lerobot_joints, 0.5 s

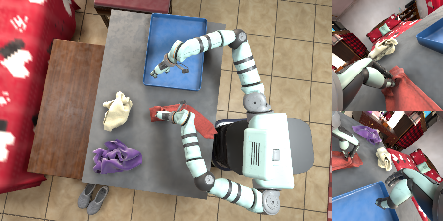R joints 91 102 -53 96 126 -77 23, 592 -398 942, 0 -1 -100, 94 34 -1, 45, tips 13 11 104, 18 68 105, 4 68 105. L joints 129 10 -91 69 84 -78 124, 603 -211 834, 13 -20 -97, -99 0 -13, 0, tips 11 -30 106, 18 -43 106, 2 -41 106. Torso joints 79. Base. Camera 578 -80 2034, 0 -12 -99, -100 4 0
{"right_j1.pos": 91.4, "right_j2.pos": 101.8, "right_j3.pos": -53.2, "right_j4.pos": 96.0, "right_j5.pos": 126.2, "right_j6.pos": -77.3, "right_j7.pos": 23.2, "right_grip.pos": 56, "right_thumb_x.pos": 12.7, "right_thumb_y.pos": 10.9, "right_thumb_z.pos": 104.2, "right_index_x.pos": 18.2, "right_index_y.pos": 68.4, "right_index_z.pos": 105.1, "right_middle_x.pos": 3.6, "right_middle_y.pos": 68.2, "right_middle_z.pos": 105.2, "left_j1.pos": 128.7, "left_j2.pos": 10.3, "left_j3.pos": -91.3, "left_j4.pos": 69.4, "left_j5.pos": 84.5, "left_j6.pos": -78.4, "left_j7.pos": 124.0, "left_grip.pos": 0, "left_thumb_x.pos": 11.3, "left_thumb_y.pos": -30.4, "left_thumb_z.pos": 105.9, "left_index_x.pos": 17.6, "left_index_y.pos": -42.7, "left_index_z.pos": 105.7, "left_middle_x.pos": 1.9, "left_middle_y.pos": -41.2, "left_middle_z.pos": 105.8, "t1.pos": 79.3, "forward.pos": 0.0, "left.pos": 0.0, "turn_left.pos": 0.0}

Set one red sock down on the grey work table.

{"right_j1.pos": 91.4, "right_j2.pos": 101.8, "right_j3.pos": -53.2, "right_j4.pos": 96.0, "right_j5.pos": 126.2, "right_j6.pos": -77.3, "right_j7.pos": 23.2, "right_grip.pos": 56, "right_thumb_x.pos": 12.8, "right_thumb_y.pos": 10.4, "right_thumb_z.pos": 104.6, "right_index_x.pos": 18.1, "right_index_y.pos": 68.4, "right_index_z.pos": 105.1, "right_middle_x.pos": 3.6, "right_middle_y.pos": 68.2, "right_middle_z.pos": 105.1, "left_j1.pos": 128.6, "left_j2.pos": 10.4, "left_j3.pos": -91.4, "left_j4.pos": 69.5, "left_j5.pos": 84.2, "left_j6.pos": -78.2, "left_j7.pos": 124.0, "left_grip.pos": 0, "left_thumb_x.pos": 15.6, "left_thumb_y.pos": -62.0, "left_thumb_z.pos": 90.9, "left_index_x.pos": 15.6, "left_index_y.pos": -23.4, "left_index_z.pos": 96.2, "left_middle_x.pos": 4.1, "left_middle_y.pos": -32.2, "left_middle_z.pos": 100.5, "t1.pos": 79.3, "forward.pos": 0.0, "left.pos": 0.0, "turn_left.pos": 0.0}
